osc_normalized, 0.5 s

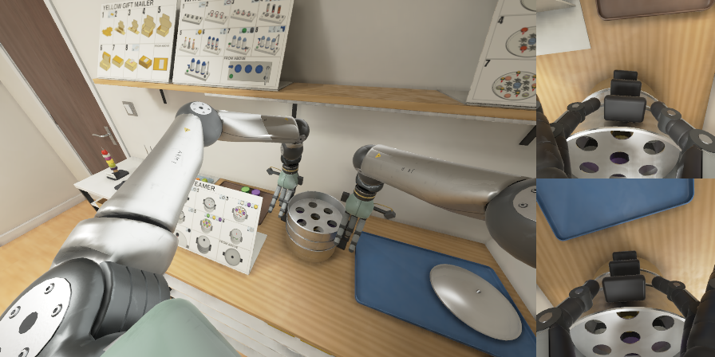R 636 59 175, 0 1 -100, -100 -5 0, 62, tips 0 -41 145, 23 100 132, 0 39 146, -23 100 132. L 626 311 177, 0 0 -100, 100 5 0, 59, tips 0 39 145, 23 -101 131, 0 -38 146, -23 -102 129. Base. Head 36 35. Camera 128 53 684, 66 47 -58, 58 -81 0

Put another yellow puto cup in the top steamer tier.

[-0.002, -0.134, 0.054, 0.000, 0.000, 0.000, 0.02, 0.000, 0.000, 0.000, 0.000, 0.000, 0.000, 0.000, 0.000, 0.000, 0.000, 0.000, 0.000, -0.011, 0.242, -0.001, -0.002, 0.012, 0.045, 0.06, 0.000, 0.000, 0.000, 0.000, 0.000, 0.000, 0.000, 0.000, 0.000, 0.000, 0.000, 0.000, 0.000, 0.000, 0.000, 0.000, 0.000]
